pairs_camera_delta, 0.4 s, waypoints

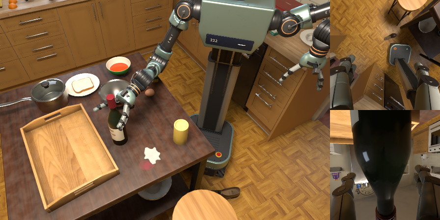R -238 31 1000, -61 73 -32, 78 47 -41, 126, tips 0 -76 146, 12 74 147, -12 74 147. L 571 -116 1006, 0 66 75, -96 -22 19, 126, tips 0 75 145, 12 -74 147, -12 -74 147. Camera 974, 0 -66 -75

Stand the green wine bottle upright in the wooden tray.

R: position x=+0 y=+3 z=+10 rotation rx=-10.4 ry=-4.0 rz=+7.6 thumb thumb_x=+0 thumb_y=+0 thumb_z=+0 index index_x=+0 index_y=+0 index_z=+0 middle middle_x=+0 middle_y=+0 middle_z=+0 | L: position x=+0 y=+0 z=+0 rotation rx=-0.1 ry=+0.0 rz=+0.0
